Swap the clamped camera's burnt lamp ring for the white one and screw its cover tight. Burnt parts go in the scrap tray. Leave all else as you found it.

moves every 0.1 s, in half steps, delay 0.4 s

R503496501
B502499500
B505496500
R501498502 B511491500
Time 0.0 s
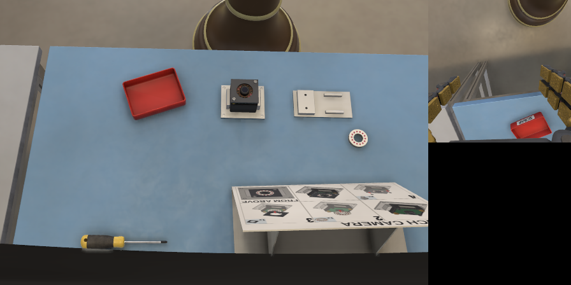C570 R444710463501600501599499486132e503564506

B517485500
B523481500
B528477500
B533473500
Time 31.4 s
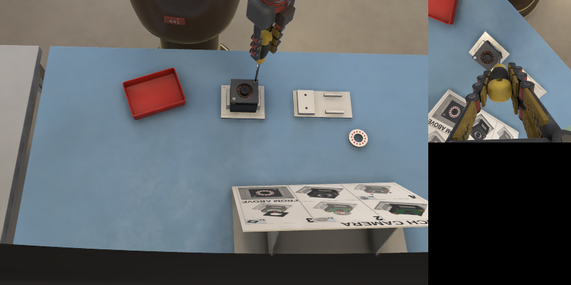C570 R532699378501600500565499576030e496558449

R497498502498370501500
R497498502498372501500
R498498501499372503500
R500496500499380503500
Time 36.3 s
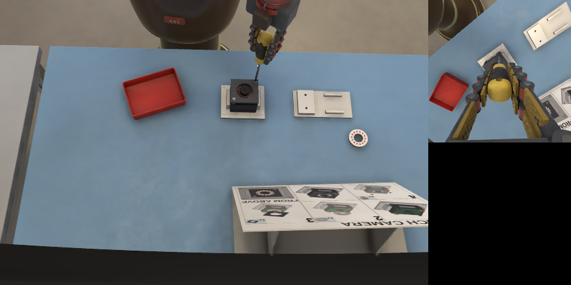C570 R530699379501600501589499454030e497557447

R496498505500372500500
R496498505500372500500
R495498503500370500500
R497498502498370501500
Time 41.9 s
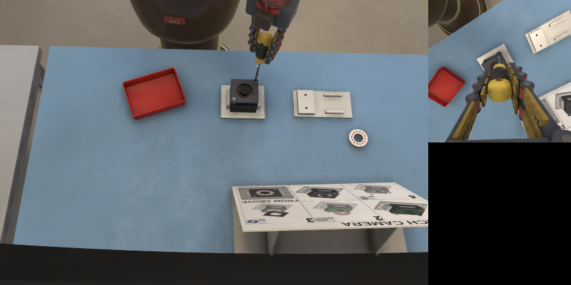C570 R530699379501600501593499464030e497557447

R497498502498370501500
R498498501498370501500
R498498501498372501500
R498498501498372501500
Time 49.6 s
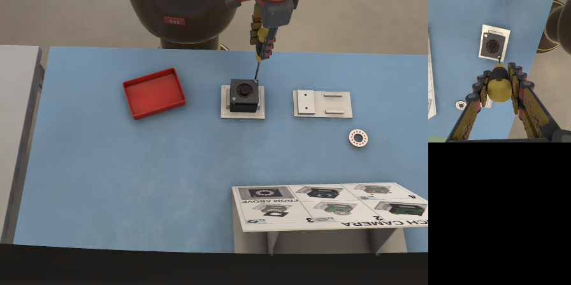C570 R533696379499600501489499599030e496556449

R498496504500628500500
R498496501500628500500
R498496501500628500500
R499496503498630501500
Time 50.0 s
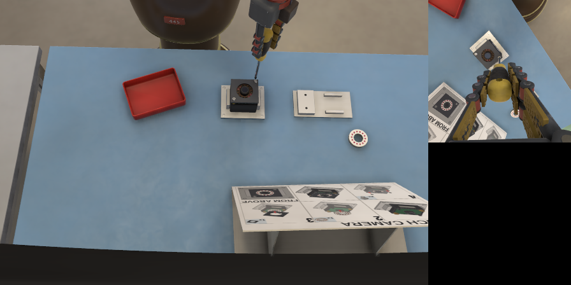C570 R532696378500600501570499571030e496556449

R499496503498630501500
R499496503499628498500
R498496501499628498500
R498496501500628500500
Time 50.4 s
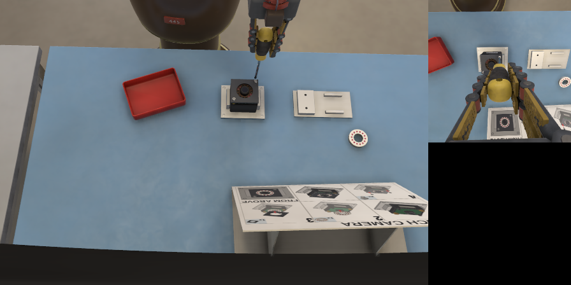C570 R530696379501600501600499490030e496556449

R498496501500628500500
R499498503500628500500
R497498502500622500500
R498496504500580500500
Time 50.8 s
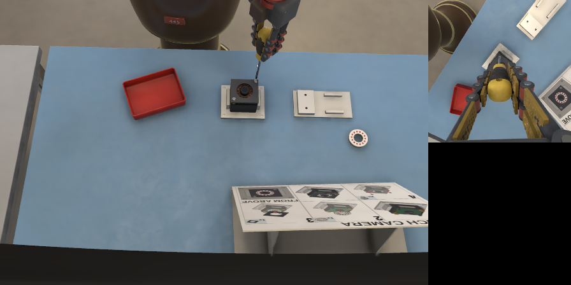C570 R530696380501600500555499416030e496556449

hold
R499496503498506501500
hold
hold
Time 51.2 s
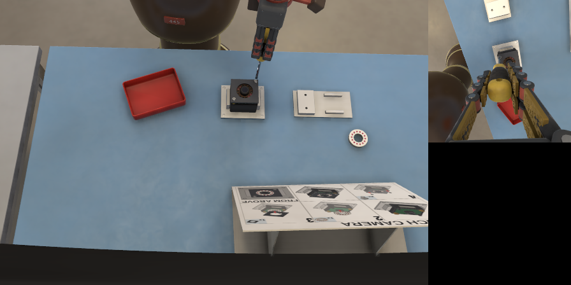C570 R531696381500600500470500404030e497556448

hold
R497496502
hold
R497496502
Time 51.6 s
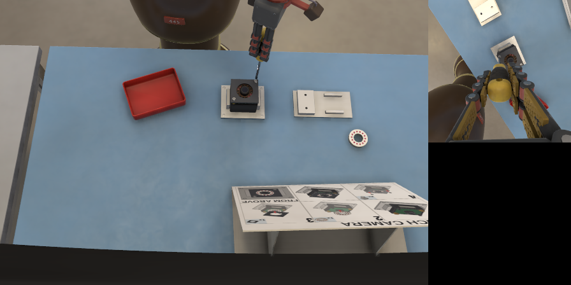C570 R531696381500600499456499410030e497556449

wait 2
R498508501
R498516501500492500500
R497514502500450500500
R498502501499404498500
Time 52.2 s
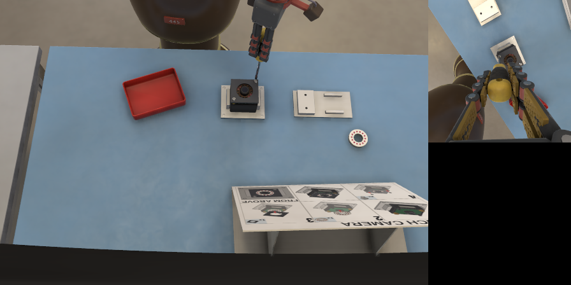C570 R531696381500600499456499410030e497556449

R498500504499378498500
R499500505499372498500
R498500504500370500500
R498500504500370500500
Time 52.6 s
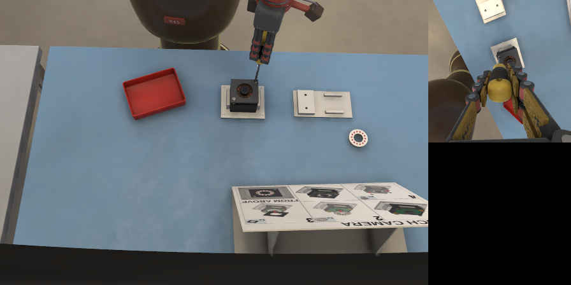C570 R530698381500600500477500403030e497557447

R498500504500370500500
R498500504500370500500
R496500505500370500500
R496500505500372500500
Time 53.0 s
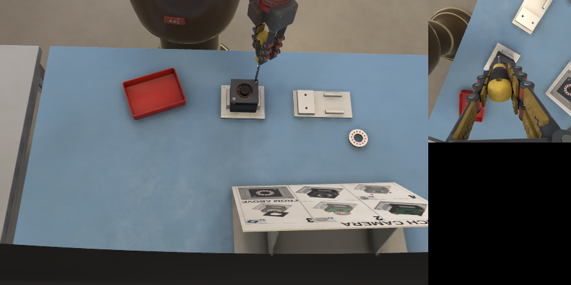C570 R530698379501600500560499420030e497557447

R496498505498372501500
R498498504499370503500
R497498502499370503500
R497498502501370502500
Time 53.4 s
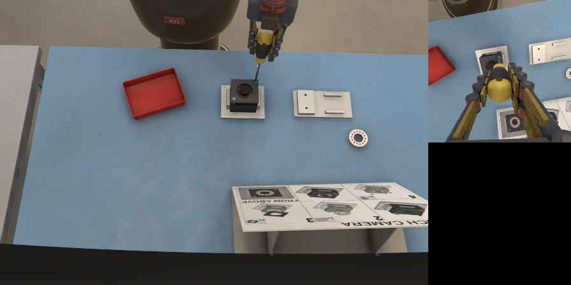C570 R531698378501600501600499497030e497557447

R497498502500372500500
R497498502498372501500
R497498502498372501500
R497498502498370501500
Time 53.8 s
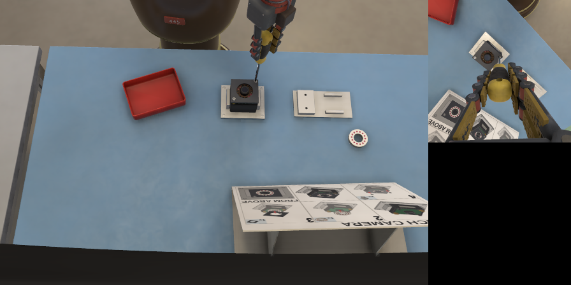C570 R532698378500600501565499576030e497557447

R498498501498370501500
R498498501498370501500
R498498501498372501500
R497496502498380501500
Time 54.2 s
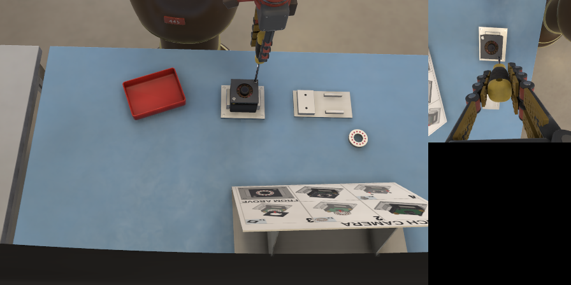C570 R533698379500600501481499598030e497557447

R497486502498420501500
R497476502498474501500
R497476502498542501500
R497486502500590500500
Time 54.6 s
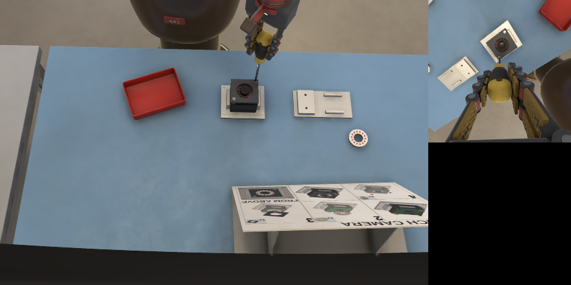C570 R533698380499600501412499547030e497557447

R495492499500616500500
R492490495500622500500
R490490494500622500500
R487490494500620500500
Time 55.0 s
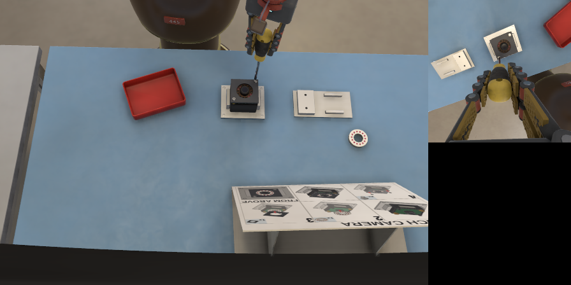C570 R532695380499600500410499543030e496556449

R486490492500620500500
R484492489498622501500
R482494490498622501500
R482496490500622500500
